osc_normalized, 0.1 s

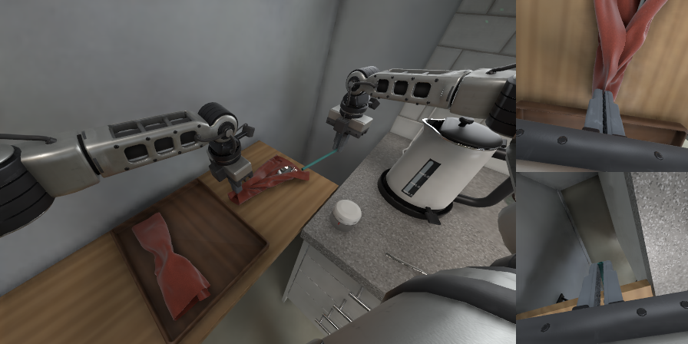R 483 -465 60, 1 -1 -100, -95 -30 0, 6. L 451 -103 50, 5 -11 -99, -94 -35 0, 2. Base. Head -22 45. Camera 115 -30 447, 66 -27 -71, -37 -93 0

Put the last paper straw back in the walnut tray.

[-0.026, 0.047, 0.005, 0.000, 0.001, 0.019, 0.91, 0.021, 0.006, -0.001, 0.001, 0.000, 0.012, 1.00, 0.000, 0.000, 0.000, 0.000, 0.000]
